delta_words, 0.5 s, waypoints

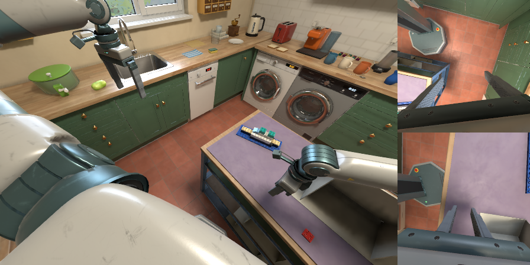R 326 588 171, 0 100 0, 76 0 65, 43. L -289 323 497, 0 100 0, -86 0 51, 128. Base. Camera 1527, 0 78 63, 100 0 0

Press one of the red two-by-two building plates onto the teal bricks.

R right 98 down 18 near 154 cw 5 L near 1 tipaway 0 B500500500
